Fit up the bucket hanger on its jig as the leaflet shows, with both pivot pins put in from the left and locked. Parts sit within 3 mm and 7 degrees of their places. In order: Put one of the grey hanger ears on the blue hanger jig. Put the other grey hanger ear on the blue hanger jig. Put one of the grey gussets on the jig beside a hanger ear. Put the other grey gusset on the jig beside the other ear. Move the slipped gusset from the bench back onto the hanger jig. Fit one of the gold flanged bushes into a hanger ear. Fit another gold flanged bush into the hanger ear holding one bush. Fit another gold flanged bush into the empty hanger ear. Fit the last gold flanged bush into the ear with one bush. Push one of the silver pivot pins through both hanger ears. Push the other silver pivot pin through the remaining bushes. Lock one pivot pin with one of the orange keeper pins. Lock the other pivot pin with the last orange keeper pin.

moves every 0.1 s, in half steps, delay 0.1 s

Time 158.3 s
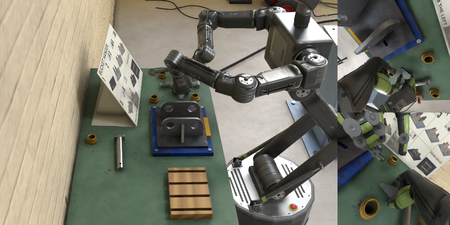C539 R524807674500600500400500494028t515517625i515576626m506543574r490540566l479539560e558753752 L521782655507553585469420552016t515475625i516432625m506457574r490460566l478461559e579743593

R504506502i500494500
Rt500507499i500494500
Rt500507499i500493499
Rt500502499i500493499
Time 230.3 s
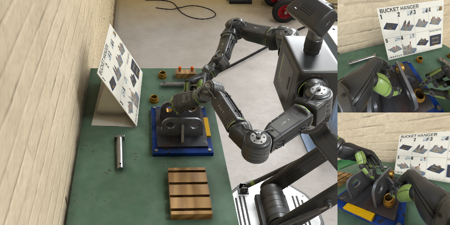C539 R534789634483571431404474496000t514542624i517554626m506544568r490541560l479540555e591758740 L522781613499587550600500503029t515484624i515423626m506457574r490460566l479461559e580751520

R499474539491498489500t500496500i499504500m500500501r499500501l500500501 L545468504498502501500
R497462559485498484500t500480501i498518501m500500504r499500502l500499502 L548464512488508503500
R497460569483496480500t500470500i498528500m500500505r500501503l500498503 L540472522477512505500
R494460565484498482500t500473500i499525500m500500502r500501503l501498503 L528480525474514505500
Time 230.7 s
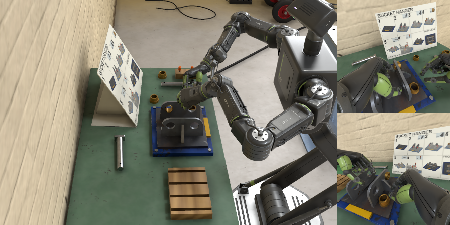C539 R533783643491566425401483497007t514532625i516564627m506544571r490541562l478540556e596751746 L530776615499589545600502499032t515486624i515421626m506457574r490460566l479461559e580747519

R497464554487498484500m500500502r500500502l501499502 L516490521477514505500
R498468549487498484500 L508494516479512504500
R496470545489498486500t501499500r500499501l500501501 L507494519475514506500
R497474540490498488500i500500499 L511494524472516508500
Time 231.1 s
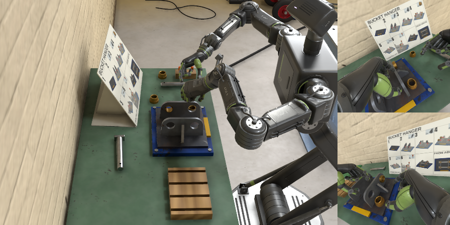C539 R532776656500558419400495496038t514510624i515584626m506543574r490542564l479538559e606741752 L533774619499596528599505489032t515486624i515421626m506457574r490460566l479461559e575741526

R501482523r500499501e515486505 L509496525471518507500
Ri500499500r500499501 L507498526471518507500
R503496498499500498500 L506498525469516508500
L508502523469516508500
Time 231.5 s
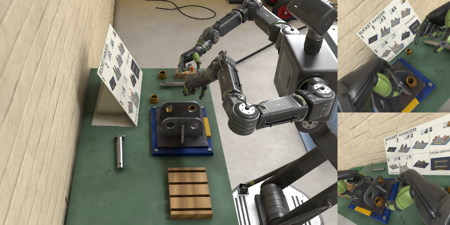C539 R532773660503555417400499496037t515511625i515583626m506544574r490540566l479539560e610738753 L535774624496600506596506474032t515486624i515421626m506457574r490460566l479461559e570735536

Ri500499500 L508504523471518507500
L508506523471518507500
R502498496 L507514522471516507500
L507526519472516508500e490486551
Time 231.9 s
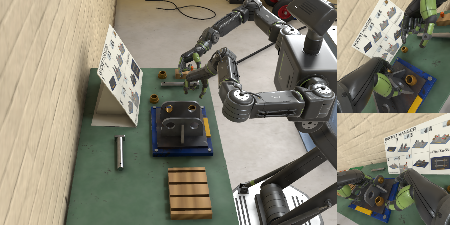C539 R532773660503555416400500496037t515511625i515582626m506544574r490540566l479539560e610738753 L536775629490598484592503461032t515486624i515421626m506457574r490460566l479461559e566730547

L506542510477514508500
L505548504483510504500
L503532501
R502498496 L502510499498502501500
